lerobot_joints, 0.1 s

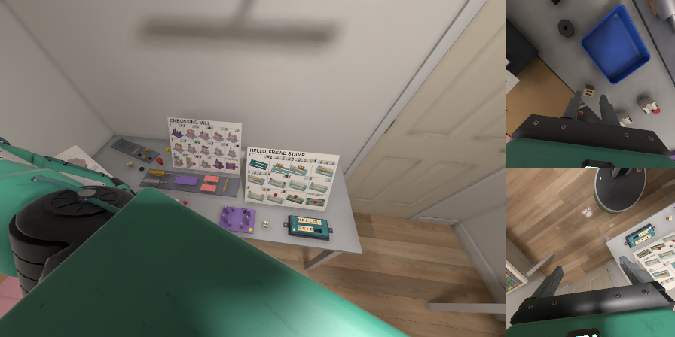R joints 48 77 -25 126 -83 115 -134, 407 -409 494, 0 0 -100, 0 100 0, 110. L joints 54 98 -123 98 84 -21 -117, 165 665 60, 1 0 -100, 88 -47 1, 36. Torso joints 840. Base. Head 29 52. Camera 119 37 824, 54 30 -78, 48 -88 0
{"right_j1.pos": 48.3, "right_j2.pos": 76.6, "right_j3.pos": -24.9, "right_j4.pos": 126.2, "right_j5.pos": -82.7, "right_j6.pos": 114.6, "right_j7.pos": -134.1, "right_grip.pos": 100, "left_j1.pos": 54.1, "left_j2.pos": 98.3, "left_j3.pos": -123.3, "left_j4.pos": 97.6, "left_j5.pos": 84.1, "left_j6.pos": -20.7, "left_j7.pos": -116.7, "left_grip.pos": 33, "t1.pos": 839.7, "forward.pos": 0.0, "left.pos": 0.0, "turn_left.pos": 0.0, "pan.pos": 28.7, "tilt.pos": 51.6}

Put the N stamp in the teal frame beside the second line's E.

{"right_j1.pos": 48.3, "right_j2.pos": 76.6, "right_j3.pos": -24.9, "right_j4.pos": 126.2, "right_j5.pos": -82.7, "right_j6.pos": 114.6, "right_j7.pos": -134.1, "right_grip.pos": 100, "left_j1.pos": 53.3, "left_j2.pos": 96.2, "left_j3.pos": -124.6, "left_j4.pos": 96.1, "left_j5.pos": 84.1, "left_j6.pos": -18.6, "left_j7.pos": -116.1, "left_grip.pos": 33, "t1.pos": 839.9, "forward.pos": -0.1, "left.pos": -0.2, "turn_left.pos": 0.0, "pan.pos": 28.7, "tilt.pos": 51.6}
